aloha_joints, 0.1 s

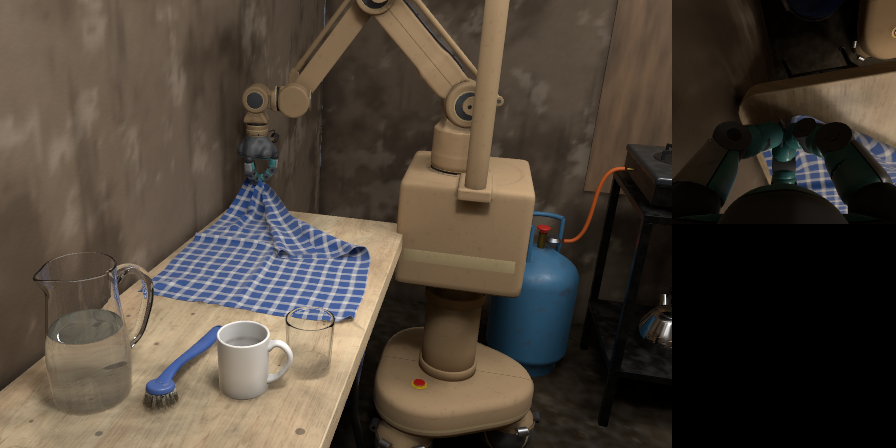R joints -12 44 144 0 90 -128, 567 112 91, -1 0 -100, -77 64 0, 2, tips 0 -12 114, 10 6 114, -9 5 113. Torso joints 64. Camera -14 1713 592, 20 -91 -35, -97 -23 4
[-0.206, 0.770, 2.517, -0.003, 1.577, -2.240, 0.02, 0.000, -0.012, 0.114, 0.010, 0.006, 0.114, -0.009, 0.005, 0.113, 0.064]

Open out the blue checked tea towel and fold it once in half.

[-0.205, 0.783, 2.529, -0.004, 1.577, -2.240, 0.00, 0.000, -0.004, 0.108, -0.002, -0.001, 0.101, 0.001, -0.001, 0.102, 0.064]
